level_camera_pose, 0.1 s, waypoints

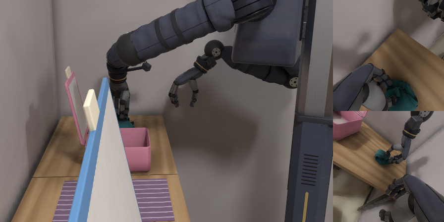R 71 426 1561, 1 100 1, -100 1 0, 38, tips 15 20 124, 21 73 125, 4 73 125, -12 74 121, -28 76 109. L -150 467 1513, -2 93 -37, -4 -37 -93, 25, tips 15 -27 124, 21 -66 125, 4 -66 125, -13 -63 121, -28 -68 109. Base. Camera 510, 0 28 96, 100 -1 0
R518607640501600501400501500038t500500500i500500500m500500500r500500500l500500500 L463617628498593463496463407025t500500500i500500500m500500500r500500500l500500500 B500500500

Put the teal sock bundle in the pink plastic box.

R518606640500600501400500500038i500499500m500501500 L463617628498592462496462408024i501501500m500501500r500497501
